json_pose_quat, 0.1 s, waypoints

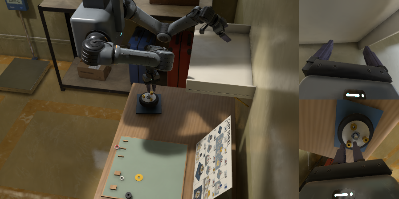R 248 84 106, 0 0 -100, -84 -54 0, 25. L 662 243 462, 59 38 -71, -22 92 31, 94. Base. Camera 529 -1406 1459, -14 71 -69, 98 18 -2
{"right": {"position": [0.248, 0.084, 0.106], "rotation": [0.001, 0.877, -0.480, 0.003], "gripper": 0.025}, "left": {"position": [0.662, 0.243, 0.462], "rotation": [0.332, -0.051, 0.923, 0.187], "gripper": 0.094}, "base": [0.000, 0.000, 0.000]}

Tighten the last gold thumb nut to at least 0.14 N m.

{"right": {"position": [0.247, 0.084, 0.106], "rotation": [0.000, 0.998, -0.061, 0.001]}, "left": {"rotation": [0.328, -0.051, 0.925, 0.187]}, "base": [0.000, -0.001, 0.001]}
